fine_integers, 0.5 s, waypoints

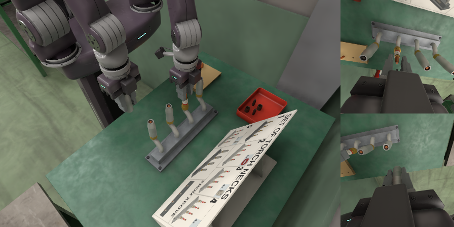R 338 -166 1101, 0 0 -100, 1 -100 0, 25. L 402 15 1034, 0 0 -100, -1 -100 0, 24. Base. Camera 714 -365 1581, -43 42 -80, 74 67 -5
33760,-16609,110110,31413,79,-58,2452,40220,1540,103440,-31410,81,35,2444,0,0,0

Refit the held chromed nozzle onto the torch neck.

35699,-11388,110161,31401,78,-51,1352,40255,5272,108325,-31412,81,26,2444,2,-6,1
